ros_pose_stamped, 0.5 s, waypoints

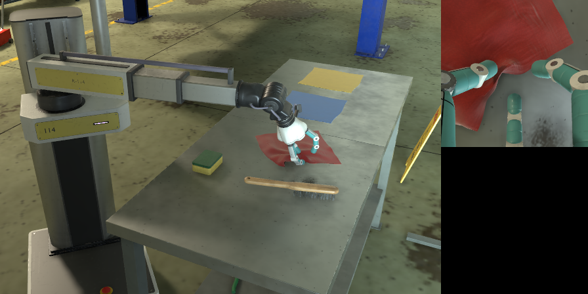R 462 712 34, -5 50 -87, 97 24 8, 44, tips 0 -30 147, 26 15 147, -26 15 147. Camera 1637 34 792, -83 28 -48, 32 95 0
pose: {position: {x: 0.4620, y: 0.7116, z: 0.0339}, orientation: {x: -0.588, y: -0.766, z: -0.189, w: 0.176}}
gripper: {position: 0.0440}
thumb: {thumb_x: 0.0000, thumb_y: -0.0302, thumb_z: 0.1465}
index: {index_x: 0.0259, index_y: 0.0150, index_z: 0.1465}
middle: {middle_x: -0.0259, middle_y: 0.0149, middle_z: 0.1466}

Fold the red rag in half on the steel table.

pose: {position: {x: 0.4618, y: 0.7112, z: 0.0804}, orientation: {x: -0.589, y: -0.766, z: -0.188, w: 0.175}}
gripper: {position: 0.0442}
thumb: {thumb_x: 0.0000, thumb_y: -0.0303, thumb_z: 0.1465}
index: {index_x: 0.0261, index_y: 0.0146, index_z: 0.1464}
middle: {middle_x: -0.0261, middle_y: 0.0149, middle_z: 0.1466}
